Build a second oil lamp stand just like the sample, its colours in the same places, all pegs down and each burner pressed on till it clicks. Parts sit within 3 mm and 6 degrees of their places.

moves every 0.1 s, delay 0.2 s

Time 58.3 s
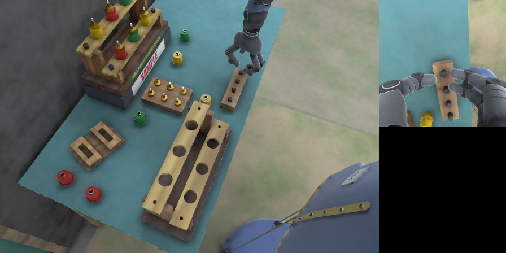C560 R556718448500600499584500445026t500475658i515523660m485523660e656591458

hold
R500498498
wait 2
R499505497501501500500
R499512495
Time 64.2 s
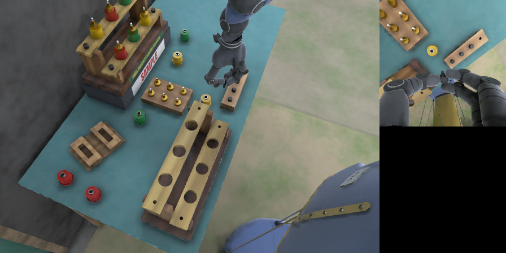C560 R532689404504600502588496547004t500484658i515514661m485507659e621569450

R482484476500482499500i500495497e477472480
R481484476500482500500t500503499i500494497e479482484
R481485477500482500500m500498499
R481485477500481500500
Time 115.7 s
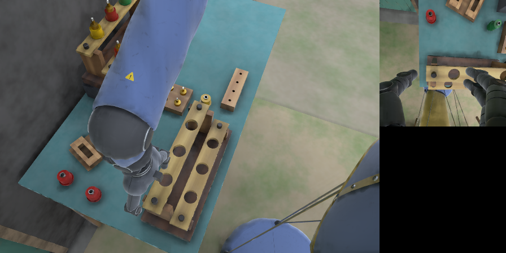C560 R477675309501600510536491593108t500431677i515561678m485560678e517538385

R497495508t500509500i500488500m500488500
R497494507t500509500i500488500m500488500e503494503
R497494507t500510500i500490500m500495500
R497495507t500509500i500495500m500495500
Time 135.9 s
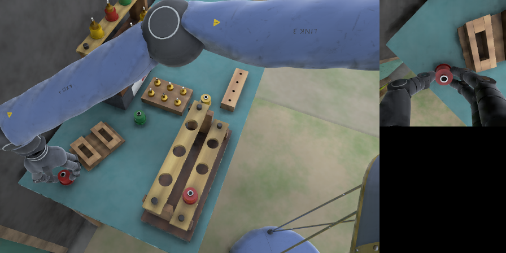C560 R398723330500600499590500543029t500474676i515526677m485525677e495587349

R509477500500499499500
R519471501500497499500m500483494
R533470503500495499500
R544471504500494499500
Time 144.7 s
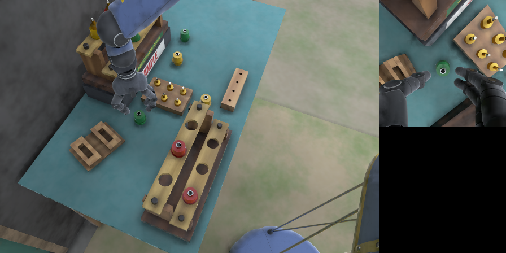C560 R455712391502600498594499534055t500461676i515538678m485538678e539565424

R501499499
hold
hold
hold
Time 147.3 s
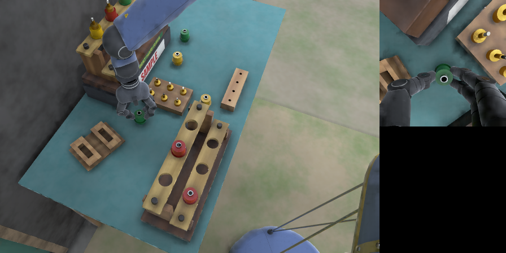C560 R454721391500600499594500533029t500474676i515525678m485525678e538572423

R509459490500496500500
R515454484500494499500e507471507
R520453478500493499500
R524456474500492499500
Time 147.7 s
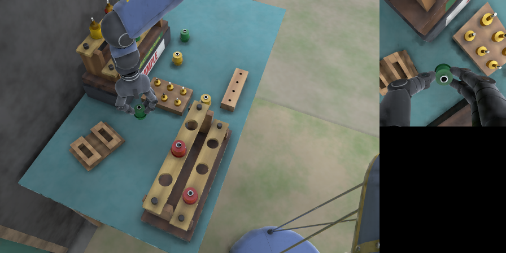C560 R457708388500600499593501537028t500474676i515525678m485525678e541565426

R528460471500490499500
R529462469500489499500
R531466468500489498500e505477501
R531468466500489498500e504477500
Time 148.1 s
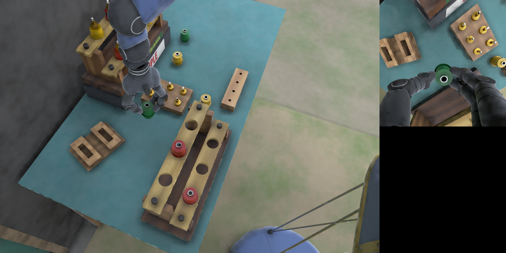C560 R469689377500600499587500549028t500474676i515525678m485525678e546551430

R533468464500488499500e505479500
R534470464500487498500
R535473463500487498500
R535476462500487499500
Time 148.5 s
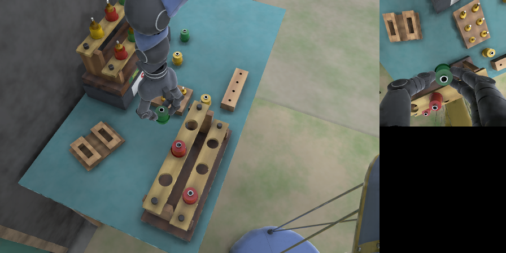C560 R483676364500600500577500563028t500474676i515525678m485525678e550541431

R537482461500487499500e495487493
R537489460500487498500e490492491
R536503460500487498500e484504489
R533519464500488499500
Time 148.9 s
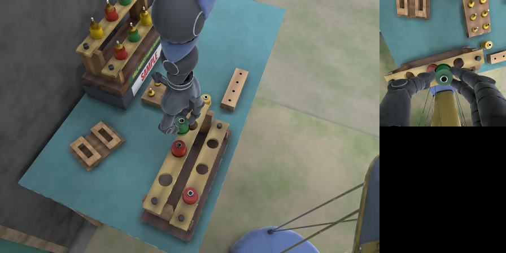C560 R499667348501600501563499577028t500474676i515525678m485525678e549533429

R526534472500490499500
R518545481500493499500
R510545489e488538496
R506538494500499500500e493532498
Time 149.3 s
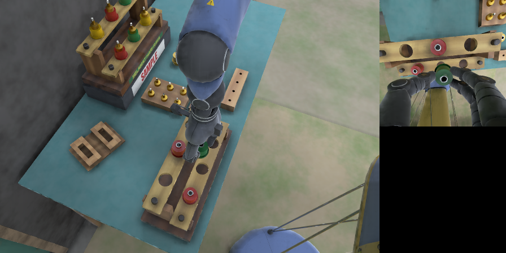C560 R512678335502600502550498587028t500474676i515525678m485525678e540539424

R503526497500499500500e498522501
R502515498e500514501
R501506499
R501502498
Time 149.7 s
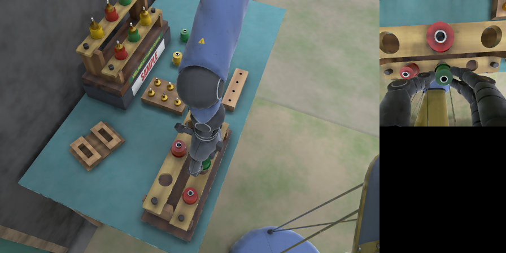C560 R514693333502600502548497588028t500474676i515525678m485525678e535553421

hold
hold
R500498499
hold
hold
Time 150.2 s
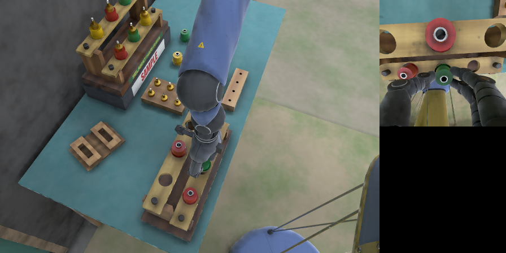C560 R514695333502600502548497588028t500474676i515525678m485525678e535555421

R500503498500500501500
R500507497
R500507498
R500504498
R501503498
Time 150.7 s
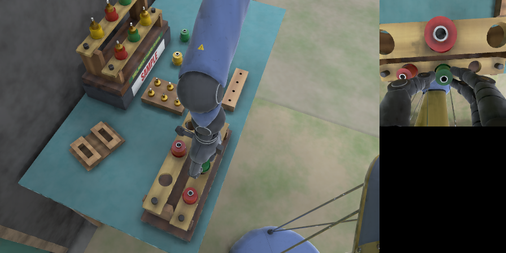C560 R514697333501600502548498588028t500474676i515525678m485525678e535556421

R501503498
R501502499
hold
hold
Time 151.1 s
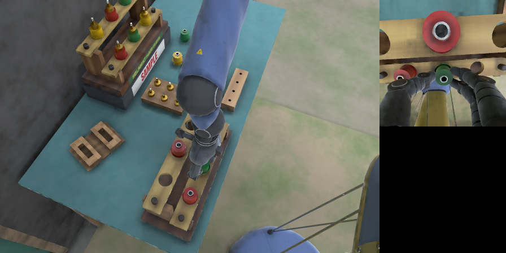C560 R514699333501600502548498588028t500474676i515525678m485525678e534558421

R500498498
R500499498
R500503499
R500507499
R500506499
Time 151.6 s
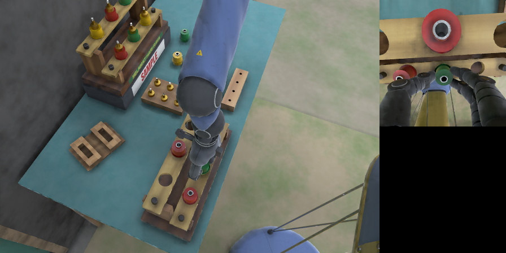C560 R514700333501600502548498588028t500474676i515525678m485525678e534559421

R500503498
hold
hold
Rt500516494i500486495m500486496
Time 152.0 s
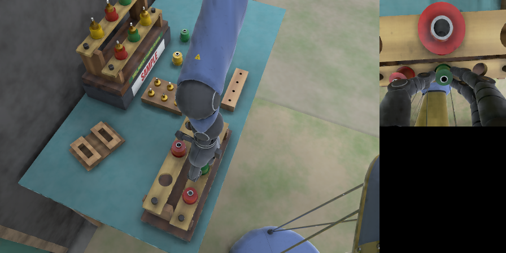C560 R513703333501600502548498588028t500475676i515525678m485525678e534561420

Rt500506499i500495499m500495499
Rt500499500i500501500m500501500
Rt500498500i500502500m500502500
Rt500497500i500503500m500503500
Rt500496500i500504500m500504500
Rt500488500i500512500m500511500
Rt500490500i500510500
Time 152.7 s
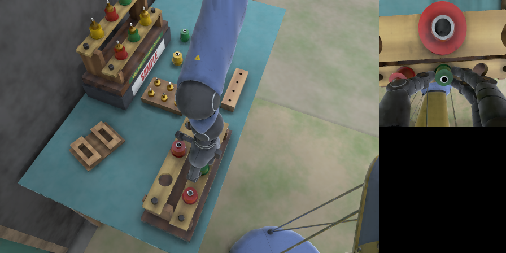C560 R513703333501600502548498588035t500471676i515528678m485528678e534561420

Rm500507500
hold
R501497499t500499501
R501491499
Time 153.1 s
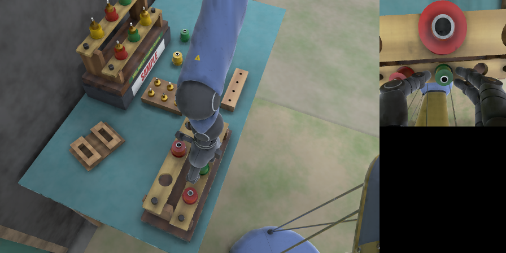C560 R513703332501600502548498588055t500461676i515538678m485538678e534561420

R500482499
R499470501e506477504
R498460505500502500500e512468509
R498455514500505500500e522466516
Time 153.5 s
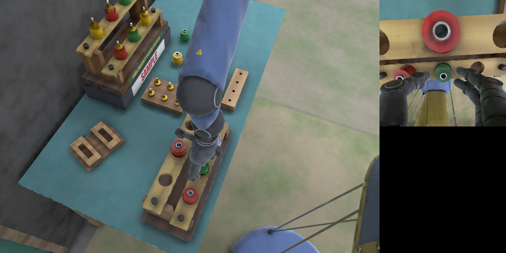C560 R513698333501600502548498588056t500460677i515539678m485538678e535559421

R496456526500508500500e532468522
R495465537500511500500e540476526
R494476545500514500500e545484529
R496487551499515499500e547493528
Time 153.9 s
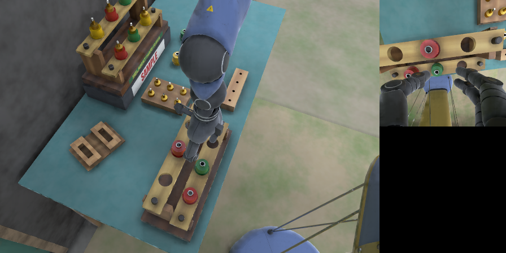C560 R512680342500600501556499583056t500460677i515539678m485538678e543544427

R498494553500516499500
R501501553500517500500
R503505552500516500500
R506509553500516500500e542509519
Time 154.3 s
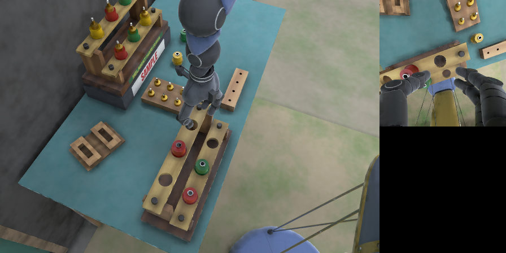C560 R510675364501600500574499568056t500460677i515539678m485538678e563539439

R508512551501516500500e538509516
R509516549501516501500e538516515
R511521547501515501500e542532516
R513526543501513501500
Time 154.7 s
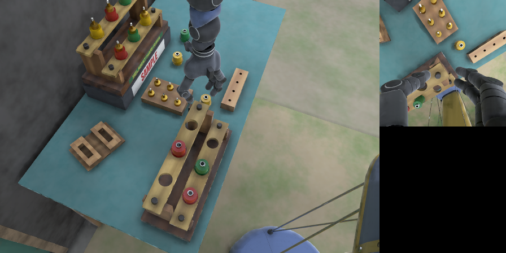C560 R512681388501600499588499548056t500460677i515539678m485538678e581543448

R513532539501512501500
R510539531501510501500
R508544522501507500500
R506539512501504500500
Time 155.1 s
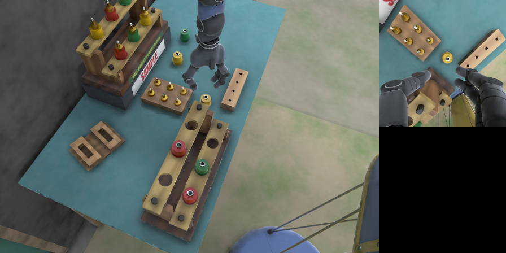C560 R516694407500600499596500529056t500460677i515539678m485538678e597554454

R503531504500502501500e497516499
R501518500
R501507499
hold
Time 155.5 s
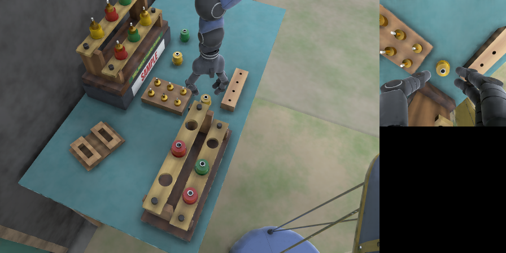C560 R518711412501600498597500524056t500460677i515539678m485538678e597563454

R500499498
hold
hold
hold
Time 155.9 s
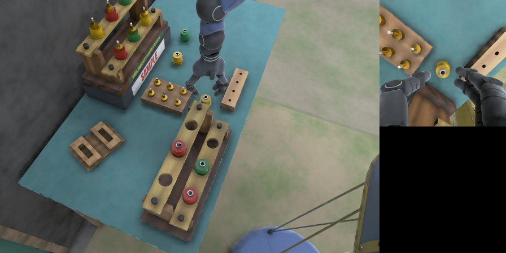C560 R518712412500600498597500524056t500460677i515539678m485538678e597564454

R501508497501500500500
R501517496
R501518497501501500500
R500515498e502519500
R501510498e505521500
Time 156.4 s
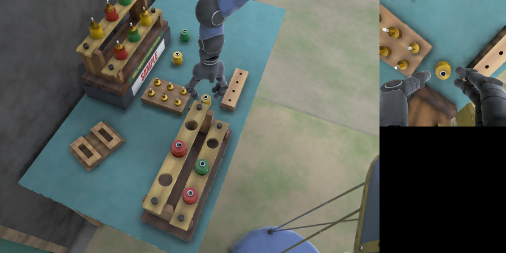C560 R518716411500600499597500524056t500460677i515539678m485538678e595567453

R502505498e505516500
R500500499
hold
hold
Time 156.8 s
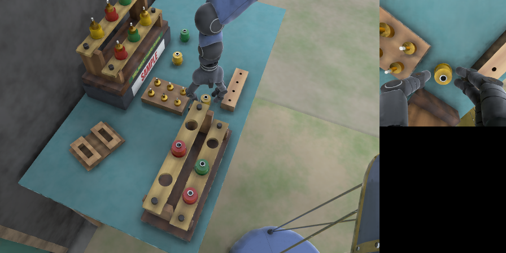C560 R518722411500600500597500523056t500460677i515539678m485538678e596573453

hold
Rt500505500i500495500m500496500
Rt500513500i500488500m500488500
Rt500513500i500488500m500488500
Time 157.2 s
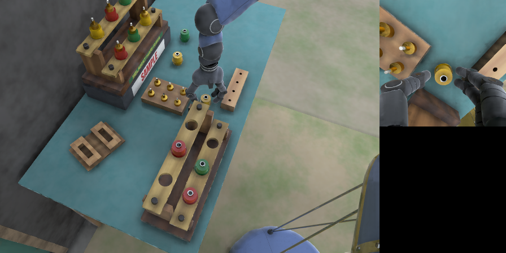C560 R518722411500600500597500523056t500460677i515539678m485538678e596574453

R501498498t500513500i500487500m500488500
Rt500506500i500494500m500495500
Rt500502499i500499499m500499499
Rt500510496i500493497m500494498
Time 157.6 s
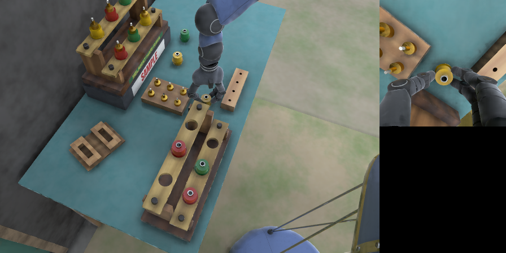C560 R518722411500600500597500523032t500473677i515528678m485527678e596574453

Rt500518492i500487495m500487495
R500497499t500522491i500483495m500483495
R500492499t500523491i500482494m500482494
R500485498i500481494m500481494
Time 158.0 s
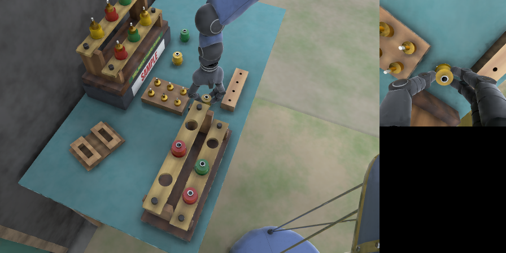C560 R518722411500600500597500523029t500475676i515527678m485526678e596574453

R500474498t500523491
R500463497500499500500
R499453493500498500500
R497447489500498499500e504475502
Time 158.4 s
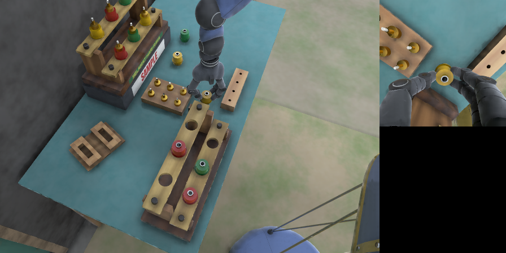C560 R518714411500600500597500523028t500476676i515527678m485526678e598571454

R494446483500496499500
R492448478500495499500
R490453472500493498500e484480496
R488456466500492498500e477479494
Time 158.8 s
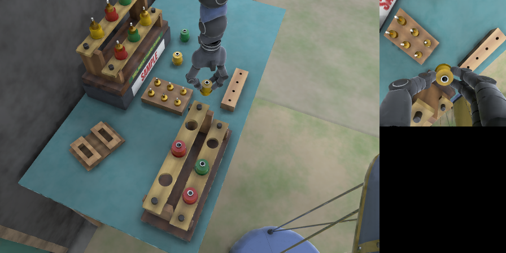C560 R516692406499600500596501528028t500476676i515527678m485526678e601561455

R486462460500490499500e472480492
R484467455500489499500e465483489
R483473451500488499500e459486486
R483479449500488499500e456486483
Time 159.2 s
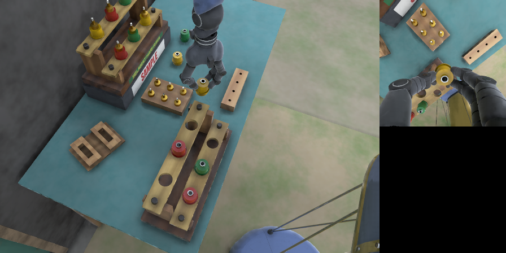C560 R511675391500600500591500541028t500476676i515527678m485526678e592551452

R482483449500488499500e452476478
R482486447500487499500e450476474
R482489447500486499500e453485474
R482492448500487499500e455494474
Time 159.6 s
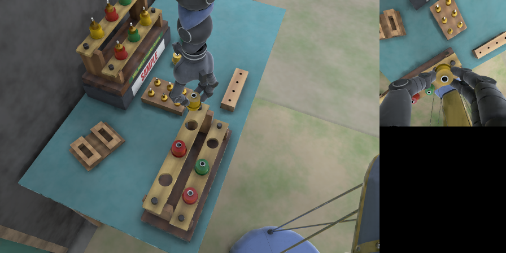C560 R504667369501600501582499557028t500476676i515527678m485526678e572542444

R482492447499487500500e456496471
R482495447499487500500
R482497447500487500500
R482501447500487500500
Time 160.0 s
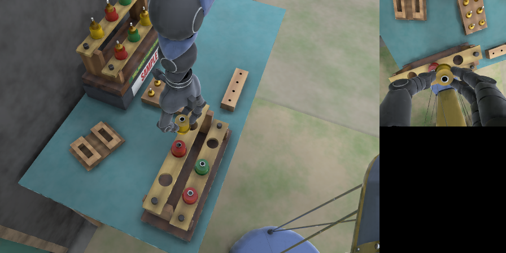C560 R496664346502600501569498572028t500476676i515527678m485526678e550536430

R483508449500487500500e459508464
R485516453500488500500e462511464
R489523466500492500500
R495525482500496501500
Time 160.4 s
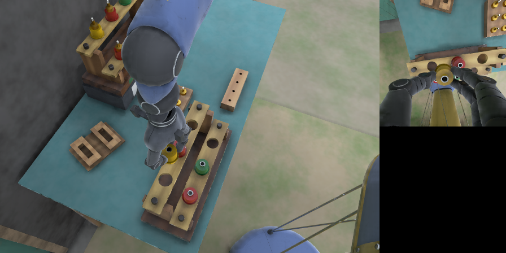C560 R488667324502600502553497585028t500476676i515527678m485526678e530538413

R499518492499498501500
R501509498
R501504500
hold
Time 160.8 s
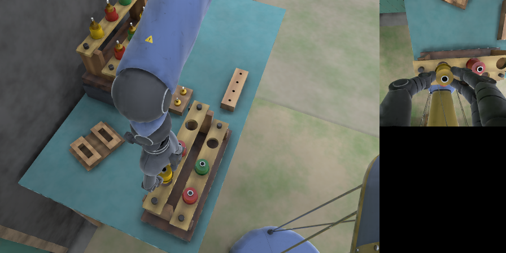C560 R486676317502600502548497588028t500476676i515527678m485526678e521544404

R500499498
hold
hold
hold
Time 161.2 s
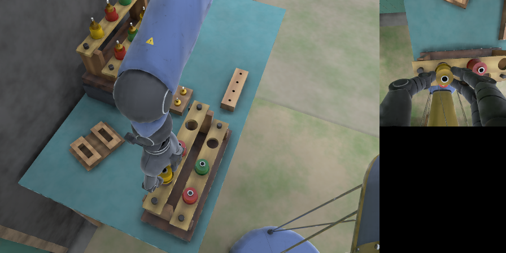C560 R486677317502600502548497588028t500476676i515527678m485526678e521546405

hold
hold
R501504498501500500500
R500509497
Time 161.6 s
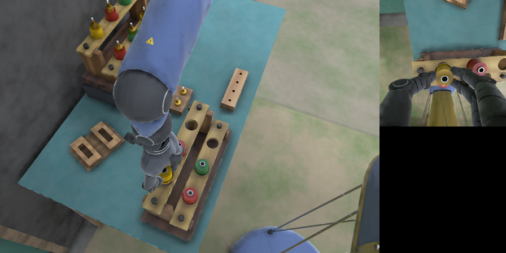C560 R486677317502600502548497588028t500476676i515527678m485526678e521546405

R500509497501499500500
R500505498
R501504499
R501503499
